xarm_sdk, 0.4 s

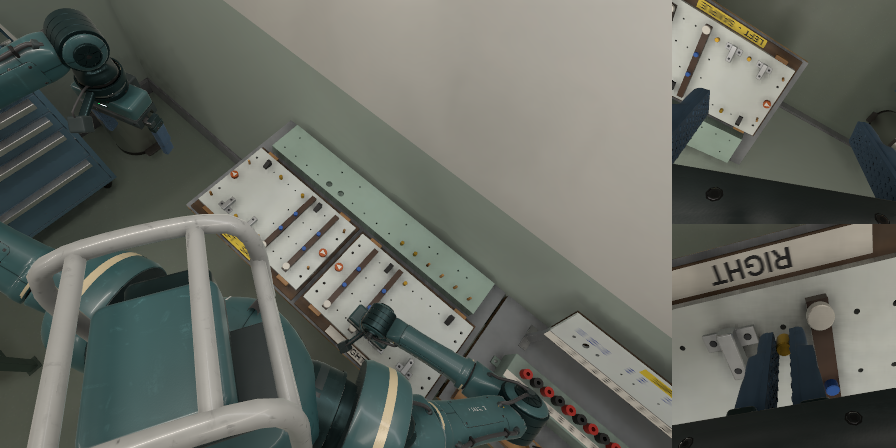R 249 -204 29, 1 -1 -100, 32 95 0, 11. L 339 362 444, 0 0 -100, 0 100 0, 110. Base. Camera 67 -99 1047, 40 8 -91, 39 -92 9
right.set_servo_cartesian([249.3, -203.7, 28.9, -180.0, 0.8, 161.1])
right.set_gripper_position(81)
left.set_servo_cartesian([339.0, 361.6, 444.5, 180.0, 0.0, -180.0])
left.set_gripper_position(850)
base.move(0.0, 0.0, 0.0)

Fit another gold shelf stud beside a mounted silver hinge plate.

right.set_servo_cartesian([249.1, -204.5, 13.3, -179.9, 0.8, 161.1])
right.set_gripper_position(0)
left.set_servo_cartesian([339.1, 361.6, 444.4, 180.0, 0.0, -180.0])
base.move(0.0, 0.1, 0.0)
